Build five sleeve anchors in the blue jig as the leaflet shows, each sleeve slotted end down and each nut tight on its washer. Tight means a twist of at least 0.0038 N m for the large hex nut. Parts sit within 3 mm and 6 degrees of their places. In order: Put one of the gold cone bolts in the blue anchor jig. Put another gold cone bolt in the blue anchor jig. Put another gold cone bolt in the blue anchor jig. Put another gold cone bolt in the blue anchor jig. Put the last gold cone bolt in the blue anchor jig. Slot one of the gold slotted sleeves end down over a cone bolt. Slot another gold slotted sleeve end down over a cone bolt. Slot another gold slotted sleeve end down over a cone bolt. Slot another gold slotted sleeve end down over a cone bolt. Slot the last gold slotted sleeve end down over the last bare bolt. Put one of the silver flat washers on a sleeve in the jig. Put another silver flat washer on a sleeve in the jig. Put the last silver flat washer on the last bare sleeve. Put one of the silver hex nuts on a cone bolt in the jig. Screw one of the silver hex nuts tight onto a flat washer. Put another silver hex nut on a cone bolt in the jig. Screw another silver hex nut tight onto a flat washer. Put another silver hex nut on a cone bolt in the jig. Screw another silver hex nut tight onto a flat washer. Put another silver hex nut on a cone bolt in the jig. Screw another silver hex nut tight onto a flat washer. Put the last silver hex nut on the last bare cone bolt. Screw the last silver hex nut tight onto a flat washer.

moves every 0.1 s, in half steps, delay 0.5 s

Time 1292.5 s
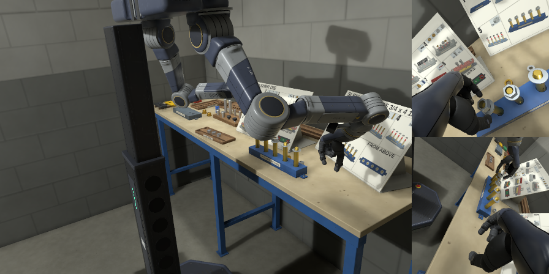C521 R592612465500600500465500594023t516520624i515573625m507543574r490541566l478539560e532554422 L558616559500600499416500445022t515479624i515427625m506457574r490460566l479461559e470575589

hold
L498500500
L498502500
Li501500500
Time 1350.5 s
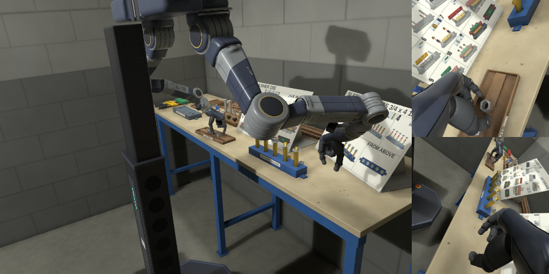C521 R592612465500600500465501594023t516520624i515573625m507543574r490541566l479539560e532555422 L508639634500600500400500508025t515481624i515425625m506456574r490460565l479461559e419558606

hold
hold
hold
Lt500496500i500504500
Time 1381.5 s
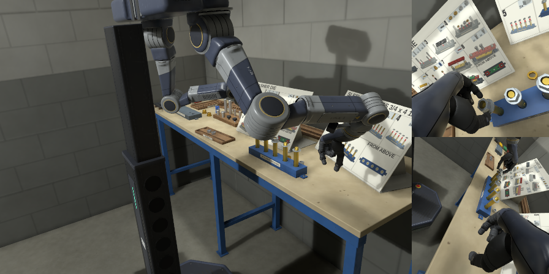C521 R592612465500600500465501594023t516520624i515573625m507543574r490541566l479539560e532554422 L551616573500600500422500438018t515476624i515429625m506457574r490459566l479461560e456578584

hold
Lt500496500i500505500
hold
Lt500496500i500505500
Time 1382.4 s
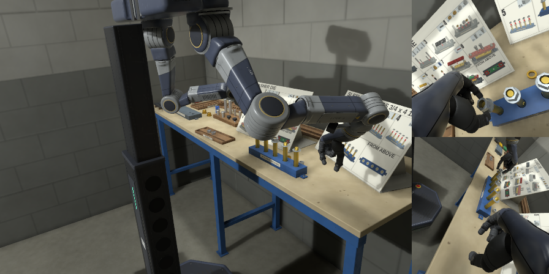C521 R592612465500600500465500594023t516520624i515573625m507543574r490541566l479539560e532554422 L551617573500600500421500438015t515474624i515432626m506457574r490459566l479461560e456578584

Lt501490497i502511496m500500497r500500497l501500497
Lt501488497
L498500500500508500500t501487497i502512497m500500497r500500497l501499497
L496500501500526500500m500500497r500500497l500500498e482500504
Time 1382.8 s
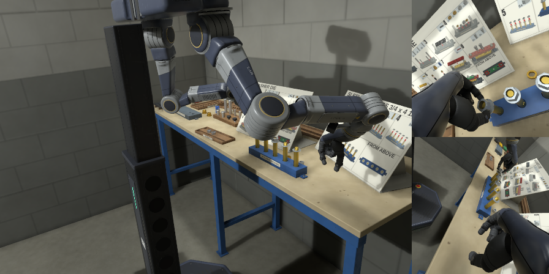C521 R592612465500600500465500594023t516520624i515573625m507543574r490541566l479539560e532554422 L551617573500600500421500438010t515472624i515436626m506457574r490459566l479461560e456578584

L496500499500546500500t501488497m500500497l500500498
L498500500500562500500m500500497r500500497l500500498e476486549
L496502501500572500500
L496502501498580500500m500500497r500499497l500499498e497450610
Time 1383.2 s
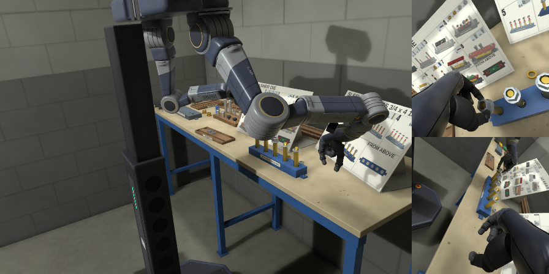C521 R592612465500600500465500594023t516520624i515573625m507543574r490541566l479539560e532554422 L551617573500600500421500438009t515472624i516438625m506457572r490459564l479461557e456578584

L496502501498584500500
L496502501498584500500m500500497r500499498l500499498
L496502501498584500500
L496502501498582500500m500499498r499499498l500499499
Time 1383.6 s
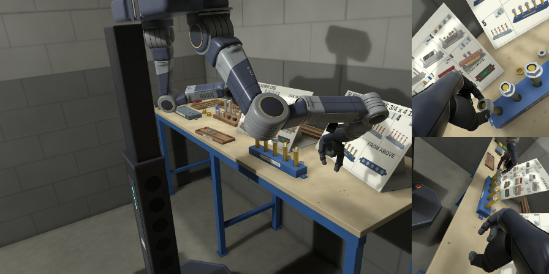C521 R592612465500600500465500594023t516520624i515573625m507543574r490541566l479539560e532555422 L551617573500600501406500466009t515471624i516437626m506456569r490460560l479460554e452577589

L499502502500580500500
L498502500500582500500
L498502499499584502500
L500502498499586502500
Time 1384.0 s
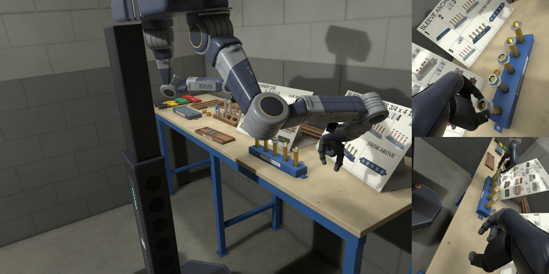C521 R592612465500600500465501594023t516520624i515573625m507543574r490541566l479539560e532554422 L550617573500600501404499528009t515471624i516437626m506456565r490459558l479459552e455563613

L500502498498586500500
L498502499498586500500
L496502499500588500500e591476466
L498502499500586502500
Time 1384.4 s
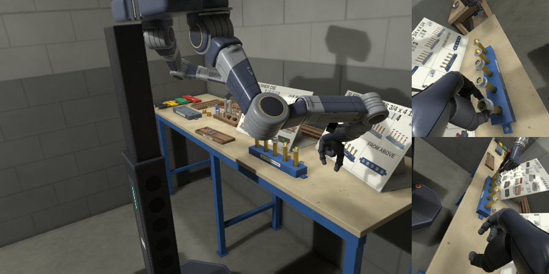C521 R592612465500600500465501594023t516520624i515573625m507543574r490541566l479539560e532554422 L550617573500600501445499583009t515471624i516437626m506455564r490458556l478458551e471548624

L498500499500582502500
L497500497500572502500
L498500499500562502500
L496500499500552500500e547482464
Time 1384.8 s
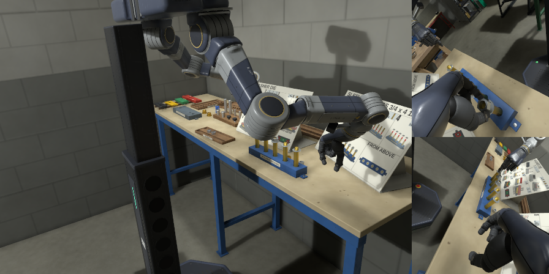C521 R592612465500600500465501594023t516520624i515573625m507543574r490541566l479539560e532554422 L550617573500600500499500600009t515471624i516437626m506455563r490458556l478458551e483546621

L496500499500540500500t502492498i501508497m500500499r500499500
L496500499500522502500t500498499i500502499m500500499r500499500
Lt500501500i500499500m500500501r500501500
L496500501502502500500t500502500i500498500m500500501r500501500
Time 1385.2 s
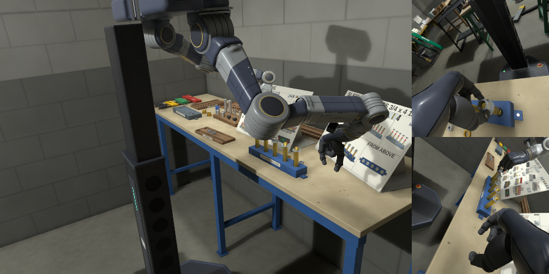C521 R592613465500600500465500594023t516520624i515573625m507543574r490541566l479539560e532554422 L551617573500600500556500583009t515471624i516437626m506455563r490458556l478458551e500541612

Lt500503500i500497500
Lt500504500i500495500
Lt500510500i500490500m500502503r500502503l500502504
Lt500508500m500501507r500501506l500501503
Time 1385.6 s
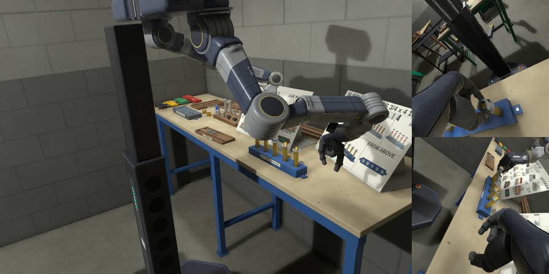C521 R592612465500600500465500594023t516520624i515573625m507543574r490541566l479539560e532554422 L550617573500600500578500563010t515471624i516437626m506455563r490457556l478458551e507538606

Lt500505500m500501507r500501505l501502506
Lm500500506l501501504
L498498500500494500500i499500500m500500504r500500502l501501504
L498498500500470500500r500500502l500500502
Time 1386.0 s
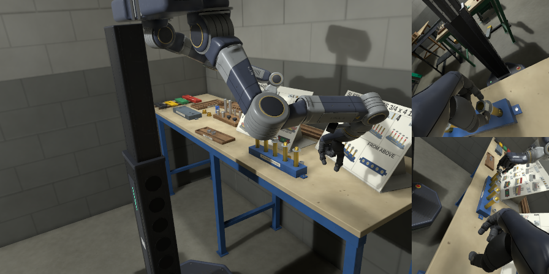C521 R592612465500600500465500594023t516520624i515573625m507543574r490541566l479539560e532554422 L550617573500600501578500562015t515474624i516433626m506455564r490458556l478458551e507538606

L496498501500444500500r500500502
L496498501500426498500r500500502l500500501e440520549
L496498501500414498500r500500502
L496500501500408498500e414526547
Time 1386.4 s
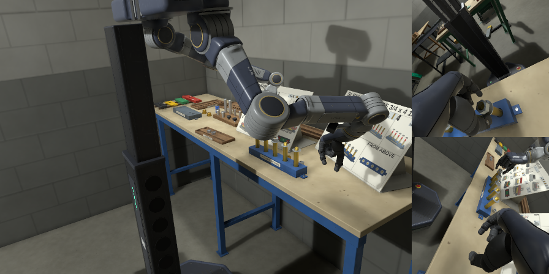C521 R592612465500600500465500594023t516520624i515573625m507543574r490541566l479539560e532554422 L550617573500600501578500562026t515482624i516425626m506457571r490460562l479461557e507538606

L496500499500404498500
L496498499500402500500e406524530
L498498499500404500500
L498498500500412498500e430510516
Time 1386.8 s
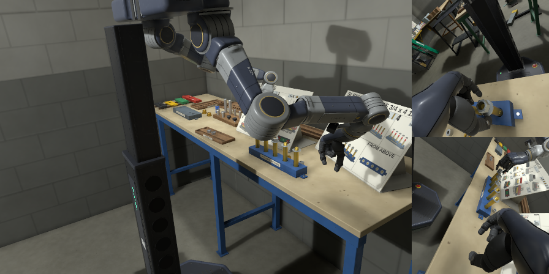C521 R592613465500600500465500594023t516520624i515573625m507543574r490541566l479539560e532555422 L551617573500600501550499587026t515482624i515425626m506457574r490460564l479461559e498541613

L498500500500420498500
L498500500500424500500
L497500497498426500500
L497500497500426498500
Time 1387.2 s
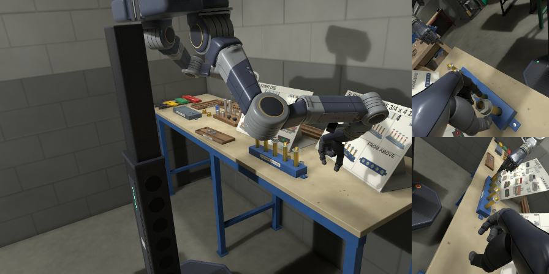C521 R592612465500600500465500594023t516520624i515573625m507543574r490541566l479539560e532555422 L550617573499600501479499598026t515482624i515425626m506457574r490460566l479461560e478547622

L498498499500422498500
L499498502500416500500
L499500504502410501500
L499500504502406501500
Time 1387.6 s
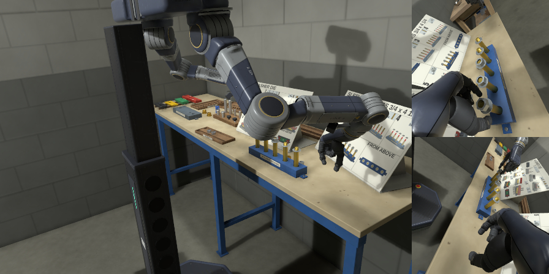C521 R592612465500600500465500594023t516520624i515573625m507543574r490541566l479539560e532555422 L551617573499600501425499566026t515482624i515425626m506457574r490460566l479461560e465549625

L499500502502408500500t500499500i500503500
L496502501502418501500t501494500i501507499m500500499r500500499l500500499e527536412
L492504502502442501500t500497500i500504500m500499501r500500501l501500500
L492504502502472501500t500497500i500504500r500500501
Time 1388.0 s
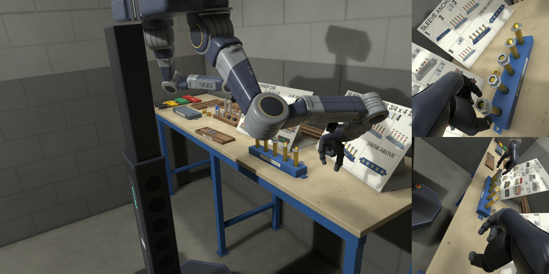C521 R592612465500600500465500594023t516520624i515573625m507543574r490541566l479539560e532554422 L551617572500600499401500512026t515482624i515425626m506457574r490460566l479461560e454565611

Lt500494499i500507499m500500499r500500499l500500499
Lt500499500i500499500m500500501r500499500l499500500
Li500497500r500499500
Lt500498501i500503501m500500501r500500501l500500501
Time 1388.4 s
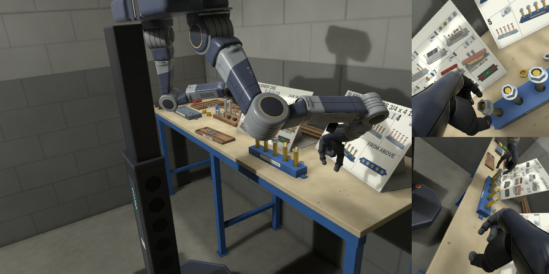C521 R592613465500600500465500594023t516520624i515573625m507543574r490541566l479539560e532555422 L551616573501600499415500448023t515480624i515427626m506457573r490460566l479461559e455578587

Lt500496500i500505500
Lt500495500i500506500
L496500501t500495500i500507500
Lt500496500
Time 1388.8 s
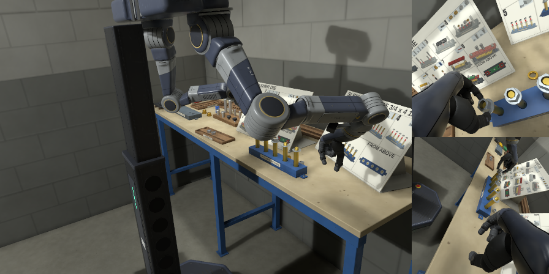C521 R592612465500600500465501594023t516520624i515573625m507543574r490541566l479539560e532555422 L551617573500600500422500437015t515475624i515433625m506457573r490460565l479461559e457578585

Lt500499500i500503499
Lt500494498i501506497m500500498r500500498l500500499
Lt501489497i502510496m500500497r500500497l501500497
L498500500500510500500t501488497i502511497m500500497r500500497
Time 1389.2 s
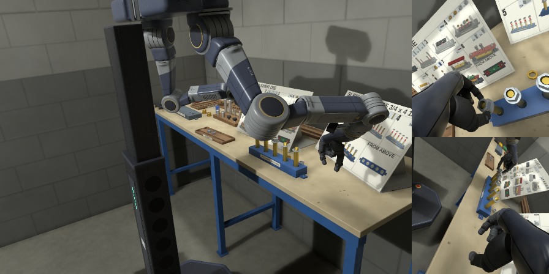C521 R592613465500600500465500594023t516520624i515573625m507543574r490541566l479539560e532555422 L551617573500600501422500438012t515473624i515435626m506457574r490460566l478461560e457578585

L498500500500530500500t501488497m500500497r500500497l501499497
L496500501500548500500m500500497r500500497l501499497e473492527
L496500501500562500500m500500497r500500497
L497500503500574500500m500500497r500500497l500500498
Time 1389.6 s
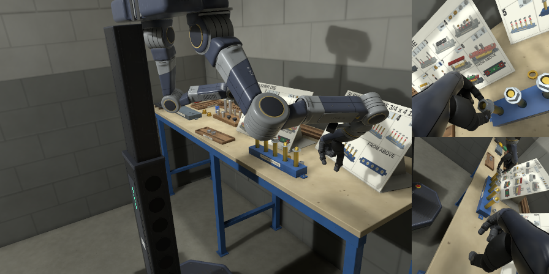C521 R592612465500600500465500594023t516520624i515573625m507543574r490541566l479539560e532555422 L551617573500600501422500438011t515472625i515437626m507457574r490460566l478461560e457578585

L496502501498582500500e501444611
L496502501498584500500i501512496m500500497r500499497l500500498
L496502501498584500500
L496502501499582502500m500500497r500499498l500499498
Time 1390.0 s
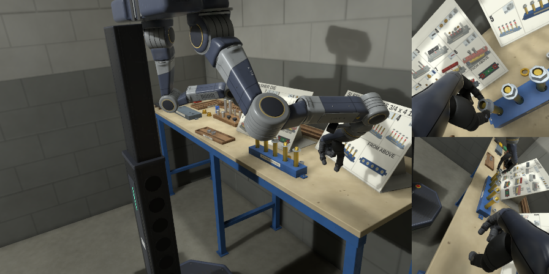C521 R592612465500600500465500594023t516520624i515573625m507543574r490541566l479539560e532555422 L551617573500600501408500461009t515471624i516437626m507456569r490460561l479460555e452576591

L496502501499580502500
L499502502498578500500
L500500502500578500500i502511497m500499499r500499499l500499499
L498500500500578500500
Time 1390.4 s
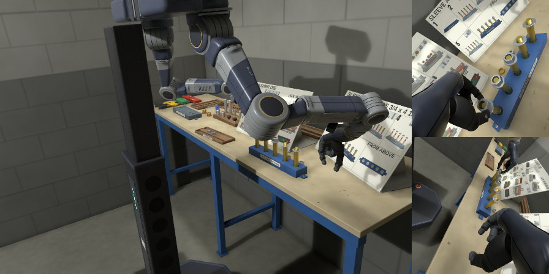C521 R592612465500600500465500594023t516520624i515573625m507543574r490541566l479539560e532555422 L551617573500600501401500514009t515471624i515437625m507456567r490460559l479460553e453566610

L498500499498582500500
L498500499498586500500
L497502497498588500500
L497502497499588502500r499499499e592478464
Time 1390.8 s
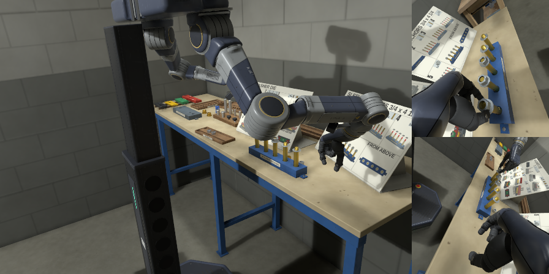C521 R592612465500600500465501594023t516520624i515573625m507543574r490541566l479539560e532555422 L550617573499600501427499569009t515471624i515438625m507456564r490459557l479459551e466548626

L498500499500586502500
L498500499500582500500
L497500497500574502500
L498500499500564502500e563480454
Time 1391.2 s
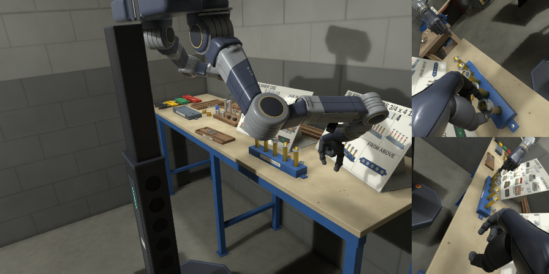C521 R592612465500600500465501594023t516520624i515573625m507543574r490541566l479539560e532555422 L550617573500600501481499598010t515471624i516437625m507455563r490458556l478458551e479546623

L496500499500552500500
L496500499500542500500t501491498i501508498
L496500501502524501500t500497499i500503499
L498500500502508501500t500501500i500499500
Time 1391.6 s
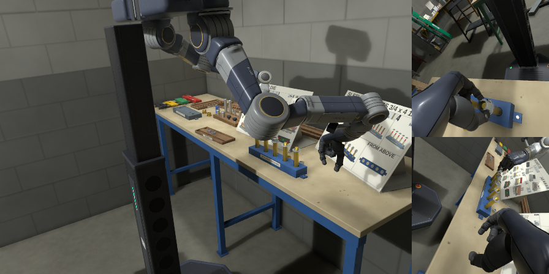C521 R592613465500600500465500594023t516520624i515573625m507543574r490541566l479539560e532554422 L550617573501600500544500590009t515471624i516437625m507455563r490457556l478458551e496541615

L496500499500502500500t500502500i500498500
Lt500503500i500497500
L496500501t500504500i500496500
Lt500509500i500490500m500501505r500501504l500501504
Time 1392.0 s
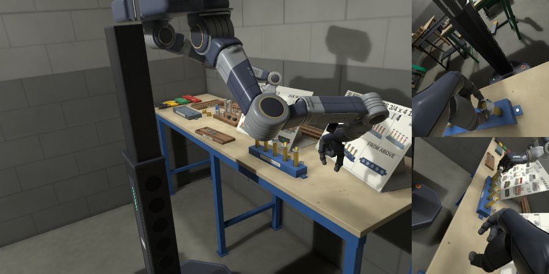C521 R592612465500600500465500594023t516520624i515573625m507543574r490541566l479539560e532555422 L551617573500600500577500563010t515471624i516437625m507455563r490457556l478458551e507538607

Lt500507500m500500506r500501503l500501503
Lm499500506r500502506l501502505
Lm499500506l500500503
L498498500500496500500l500500503
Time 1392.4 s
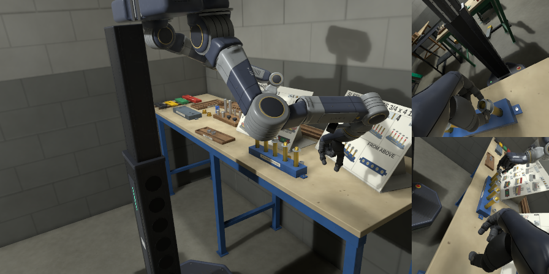C521 R592612465500600500465500594023t516520624i515573625m507543574r490541566l479539560e532555422 L550617573500600500578500562013t515473624i515435625m507455563r490457556l478458551e507538606

L496498501500472500500m500501503r500500502l500500503
L496500501500446500500m500500502r500500502l500500502e463510533
L496498501500428498500r500500502
L496498501500414498500r500500502l501500501
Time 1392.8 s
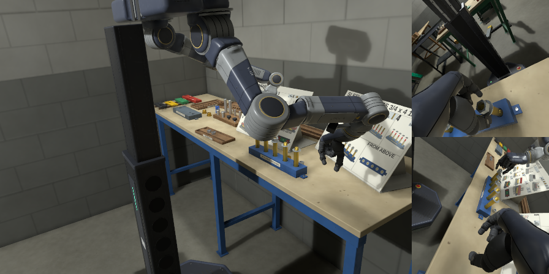C521 R592612465500600500465500594023t516520624i515573625m507543574r490541566l479539560e532555422 L550618573500600500578500562025t515481624i515425625m507456569r490459560l478460554e507538606

L496498501500408500500r500500502e415524549
L496498501500406500500
L498498500500404498500l500501501e407520534
L498498499500402498500
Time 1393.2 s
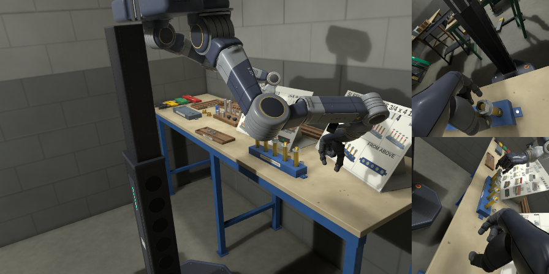C521 R592612465500600500465500594023t516520624i515573625m507543574r490541566l479539560e532555422 L551618573500600501563500577026t515482624i515425625m506457574r490460563l478460558e503539610

L496500501500408500500
L496500499500418500500e437522502
L498500499500422500500e444532490
L498498499500422498500
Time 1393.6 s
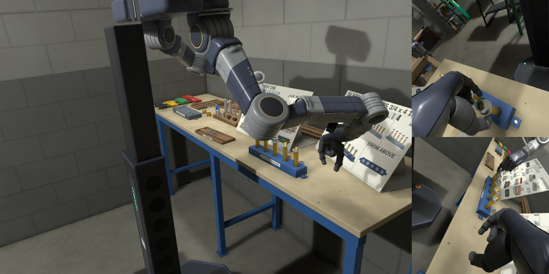C521 R592612465500600500465500594023t516520624i515573625m507543574r490541566l479539560e532555422 L550617573499600501500499600026t515482624i515425626m506456574r490460566l479460559e484545621

L498498499500422498500
L500500498500420500500
L500500502502414500500
L499498502502410500500
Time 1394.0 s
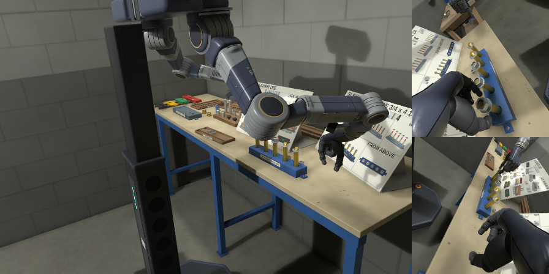C521 R592612465500600500465500594023t516520624i515573625m507543574r490541566l479539560e532555422 L550618573499600501430499572026t515482624i515424626m506456574r490460566l478461560e464551624

L499500502502406500500t500499500i499501500
L497502503502410501500i500502500
L494504501503420503500t500494499i500506499m500500499r500500499l501500499e530528417
L492504502502444501500t500496500i500504500m501500500r501500500l501500500
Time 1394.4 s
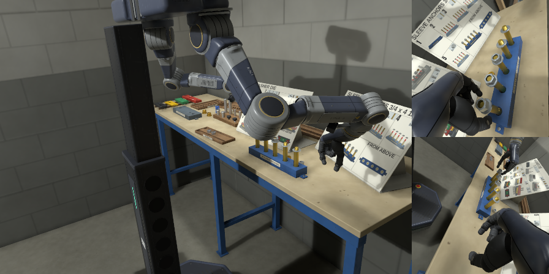C521 R592612465500600500465500594023t516520624i515573625m507543574r490541566l479539560e532555422 L550617573500600499404500527026t515482624i515424626m506456574r490460566l478461560e456561615

L494504501502476501500i500503500m501500500
L495502503500494502500t501494499i501507499m500500498r500500498l500500498
Lt500499500i500502500m499500500r499500500l499500500
Lt500501500i499498500
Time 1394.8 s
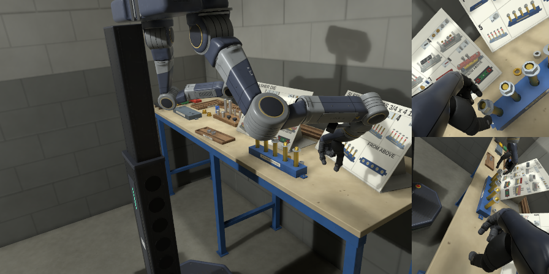C521 R592612465500600500465500594023t516520624i515573625m507543574r490541566l479539560e532555422 L551617573501600499409501459025t515481624i515425626m506456574r490460566l478461560e452577589

Lm500500502l500500501
Lt500497500i500504500r500500501
Li500504500
Li500504500
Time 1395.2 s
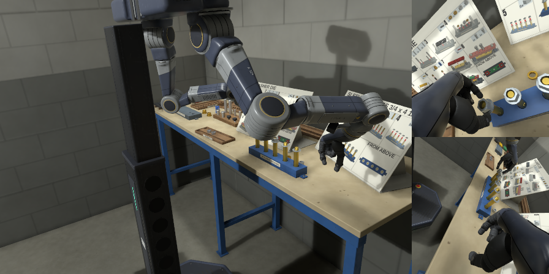C521 R592612465500600500465501594023t516520624i515573625m507543574r490541566l479539560e532554422 L551617573500600500422500437015t515475624i516432625m507456573r490460565l479461559e456578584

Lt500497500i500504500
L496500501i500504500
Lt500497500i500505500
L496500501500506500500t500501500i500502499
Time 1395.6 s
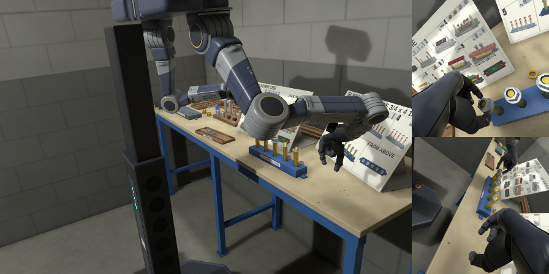C521 R592612465500600500465500594023t516520624i515573625m507543574r490541566l479539560e532554422 L551617573500600500422500437018t515476624i515430625m506456574r490460566l478461559e456578584

L496500501500522500500t500496499i501505498m500500499r500500499l500500499
L498502500500540500500t500491498i501509497m500500497r500500497l501500497e476498512
L498500500500556500500t501489497i501509497e477488544
L496500501500570500500i501509498m500500497r500500497l501499497
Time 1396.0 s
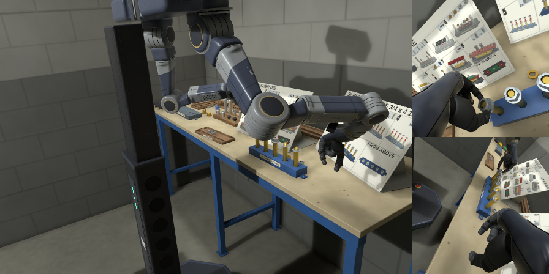C521 R592612465500600500465500594023t516520624i515573625m507543574r490541566l479539560e532554422 L551617573500600500422500438011t515472624i515435626m506457574r490460566l479461559e456578584

L496500501498578500500m500500497r500500497l501500498
L496502501498584500500m500500497l500500498
L496502501498584500500i502510497m500500497r500500497l500500498
L496502501498582500500
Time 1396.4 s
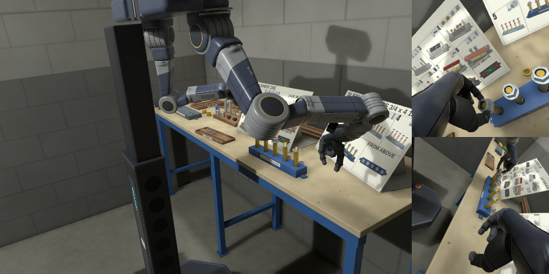C521 R592613465500600500465500594023t516520624i515573625m507543574r490541566l479539560e532555422 L551617573500600501410500456010t515471624i515437625m506456573r490460564l479461558e452577588

L496502501498580500500m500500497r500499497l500499498
L496502501498580500500
L498500500499580502500m500500497r500499498l500499498
L498500500500582502500
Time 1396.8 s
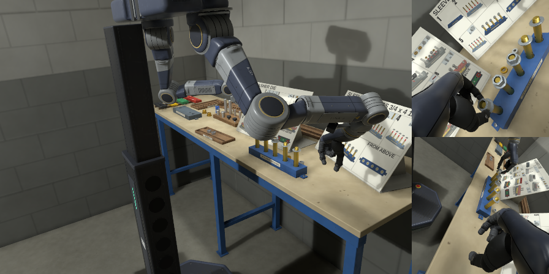C521 R592612465500600500465500594023t516520624i515573625m507543574r490541566l479539560e532555422 L550618573500600501401500516009t515471624i515437625m507456569r490460561l479461555e454565611

L498500499498584500500m500499498r500499498l500499499
L498500499498586500500
L498500499498588500500
L498500499498588500500m500500499r500498499e592478470
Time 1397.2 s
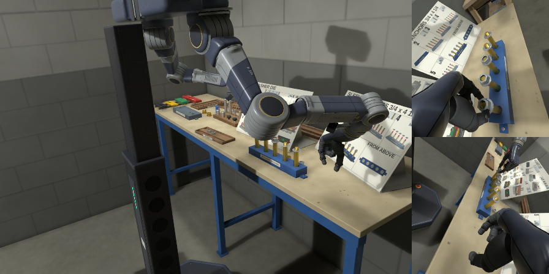C521 R592612465500600500465501594023t516520624i515573625m507543574r490541566l479539560e532555422 L550618573500600501423499564009t515471623i516437625m507456566r490459558l479460553e463551624

L498500499500586500500
L498500499500584502500
L497500497500576502500e577476451
L497500497500566500500
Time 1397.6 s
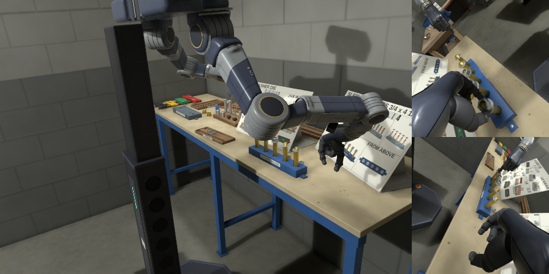C521 R592612465500600500465501594023t516520624i515573625m507543574r490541566l479539560e532555422 L550618573500600501476499597009t515471623i516437625m507455564r490458556l478458551e477547623

L496500499500554500500
L496500501500546502500i501508498
L496500501500530502500t500496499i500504499
Lt500501500i500499500
